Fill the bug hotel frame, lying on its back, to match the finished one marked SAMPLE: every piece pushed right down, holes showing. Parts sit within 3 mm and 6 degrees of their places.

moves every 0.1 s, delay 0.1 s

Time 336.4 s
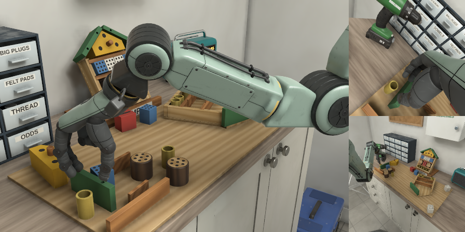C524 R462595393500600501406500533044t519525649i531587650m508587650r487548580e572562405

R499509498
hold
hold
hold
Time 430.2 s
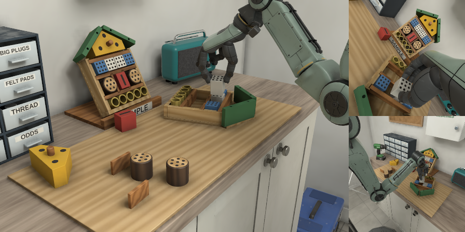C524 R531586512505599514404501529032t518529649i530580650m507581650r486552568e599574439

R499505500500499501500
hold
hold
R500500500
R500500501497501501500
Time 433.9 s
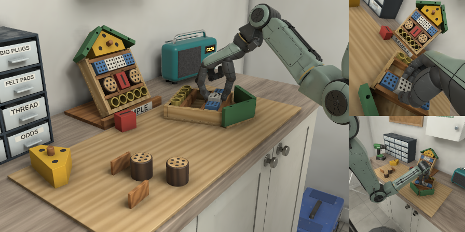C524 R531599513498600497405499532032t518529649i530580650m507581650r486552568e600574440

R500503499
hold
hold
hold
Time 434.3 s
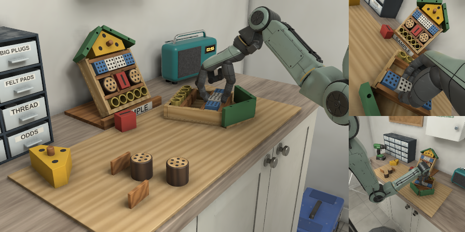C524 R531600513498600497405499532032t518529649i530580650m507581650r486552568e600574439

Rt501512498i500493499m500495498
Rt501500500i500499500m500499500
Rt500499500i500501500m500501500
hold
Rt500500499i500501500m500501500
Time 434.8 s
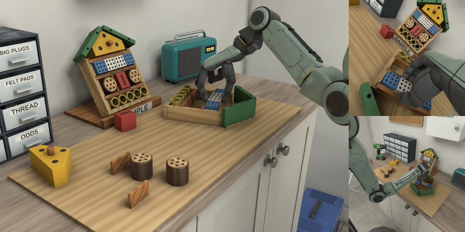C524 R531600513498600497405499532036t519527649i531581651m508582650r486552568e600574439

Ri500501500m500501500
Rt500496500i500505500m500505500r500500501
Rt500495501i500507500m500506500r500498505
Rt501496501m500504500r500499506
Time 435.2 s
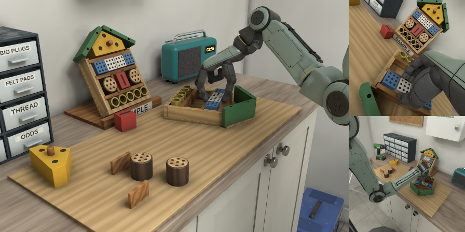C524 R531600513498600497405499532039t519526648i531583651m508584650r486552568e600574439

Rt501500500r500499506
Rr500499506
Rr500498505
R500495500t500505500i500494499m501496500r500498504
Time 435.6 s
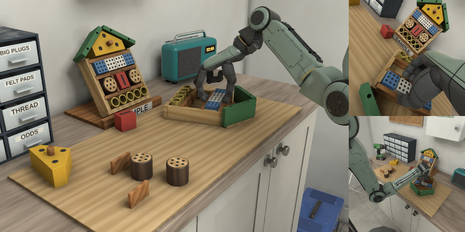C524 R531600513498600497405499532047t519523649i531589651m508588650r487550576e600574439

R500486499t500508500i500493499m501493500
R495480490t500511500i500494500m500490500
R489479475500501500500t500504500i500495500m500495500
R483483463500502500500t500504500i500495500m500496500
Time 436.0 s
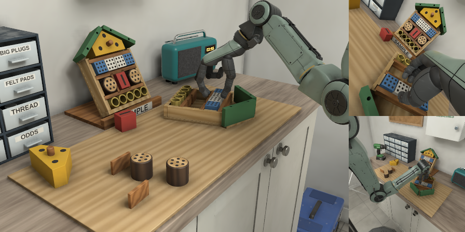C524 R530594510498600497405499532030t519532649i531582650m508580650r487548579e600574438

R480491456500502500500i500498499m500498499
R479497454500502500500t501509498i499496499m500495498r500500498
R479499454500503500500t500501500i500499500m500499500r500500501
R479500454500503500500t500506499i500497500m500497500r500500499
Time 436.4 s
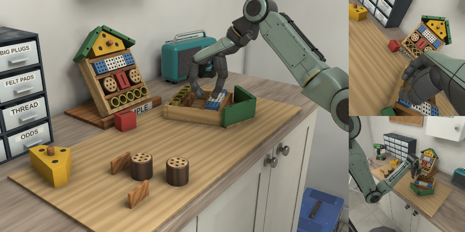C524 R523590493499600498406499535023t520536648i531578649m508577649r487548579e602575431

R479500454500503500500t499497501i500501501m500502501r500500501
R479500454500503500500i500500501
R479500455500502500500
R480501456500502500500
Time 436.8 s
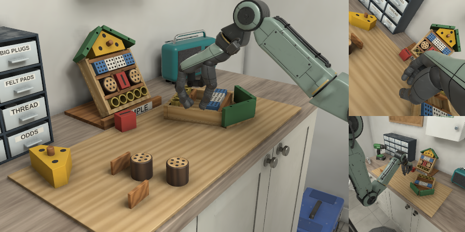C524 R514590472499600499408500540021t519537649i530578650m508577650r487548579e607575425

R480500457499503501500
R479500457499503501500
R479500456500503500500
R480500455500503500500
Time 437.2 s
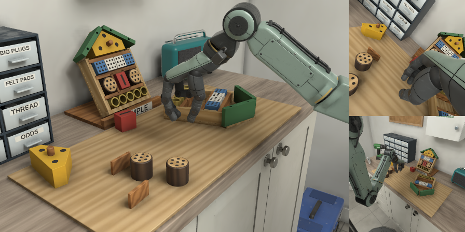C524 R504590450499600500411499545023t519536649i531577650m508577650r487548580e607575425

R479500455499503500500
R479500455499502500500
R479500454499502500500
R479501454500502500500
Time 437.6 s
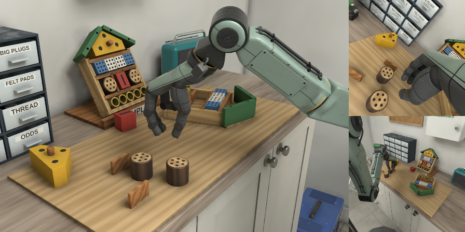C524 R497590432499600500413499548023t519536649i531577650m508577650r487548580e601575425

R479504455500502500500
R480508458499502500500
R484514466499501500500
R489518476499501500500
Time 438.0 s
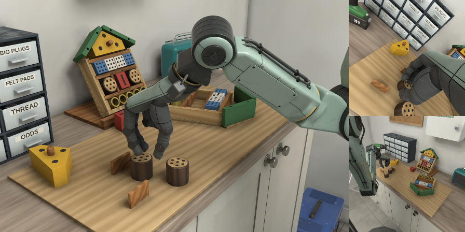C524 R488593409500600501415499552023t519535649i531577650m508577650r487548580e589573420

R495518487
R498515495
R500508499
hold
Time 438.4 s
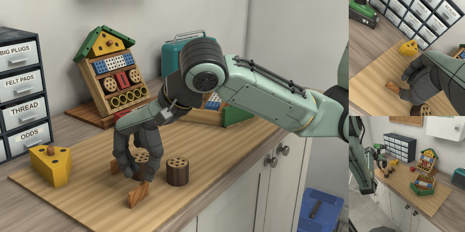C524 R485600404500600500415500553023t519535649i531577650m508577650r487548580e589573419

R500499500500500500500
hold
R500500500
R499503500
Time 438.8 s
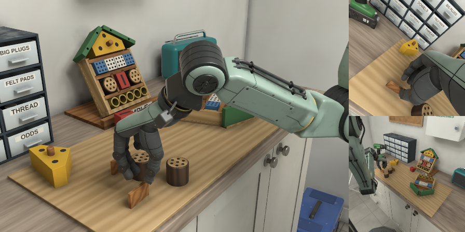C524 R485600404500600500415500553023t519535649i531577650m508577650r487548580e589573419

R498510497
R497515495
R497517496
R498514498
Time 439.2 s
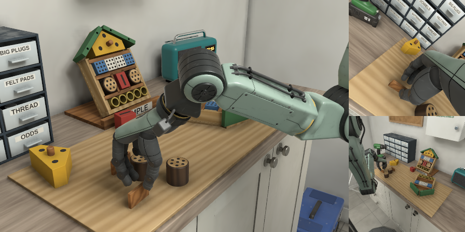C524 R485604403500600500415500553023t519535649i531577650m508577650r487548580e589573419

R500507499
hold
R500500500
hold
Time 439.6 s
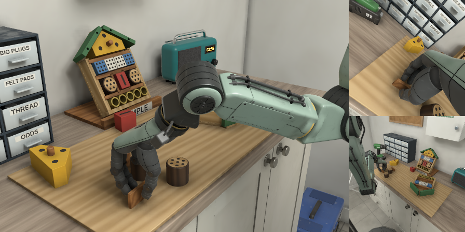C524 R484608402500600500415500553023t519535649i531577650m508577650r487548580e590573419

Rt500503500i500496499m500498500
Rt500505500i500493499m500495500
Rt500505500i500494500
Rt500505500i500496500m500495500
Rt500505500i500495500m500495500
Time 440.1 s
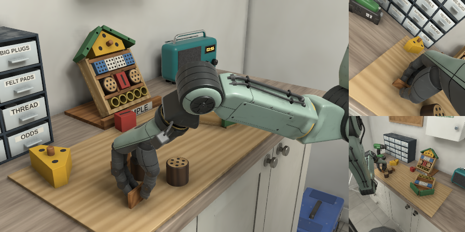C524 R484608402500600500415500553014t519540649i531571650m508573650r487548580e590573419

Rt500505500i500495500m500495500
Rt500505500i500495500m500495500
Rt500500499i500499500m500498500
Rt501507498i499497499m500498499r500500499
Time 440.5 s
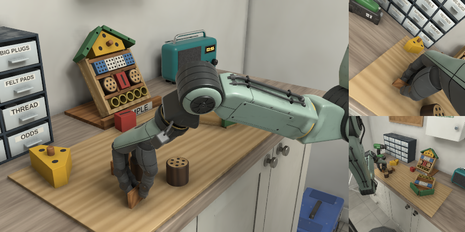C524 R484608402500600500415500553005t519543649i531567650m508568650r487548580e590573419

Rt502514495i499494497m499495497r500500497
Rt502520493i498491496m499493496r500500496
Rm499492496
Rr500500497
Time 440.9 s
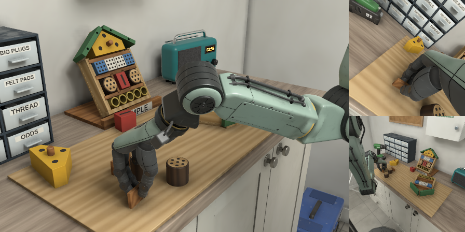C524 R484608402500600500415500553003t519545648i531566650m508568650r487548576e590573419

Rt502517494r500500497
Rr500500497
Rr500501497
Rr500501497
